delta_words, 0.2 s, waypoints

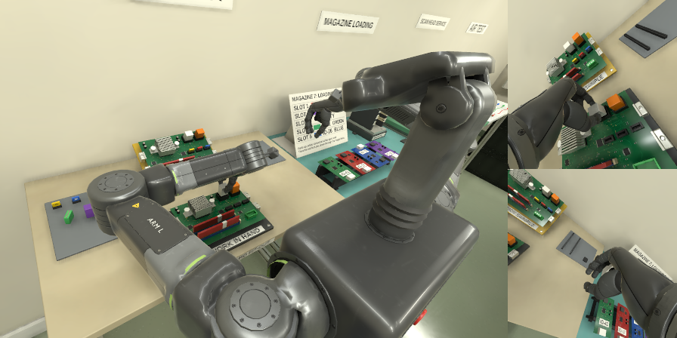R 265 388 777, 0 100 0, -60 0 80, 15, tips 15 32 125, 24 61 126, 6 62 125, -10 41 66, -22 39 59. L -6 556 645, -3 100 4, 61 5 -79, 8, tips 15 -30 124, 16 -61 125, 6 -45 63, -10 -43 56, -22 -41 51. Camera 638, 10 59 80, 99 -16 0

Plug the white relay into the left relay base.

R right 0t500499500i501500500m500500500r500500500l501500500 L left 1 down 4 away 1 ccw 1 close 8t502486496i502512496m500500500r500500500l500500500
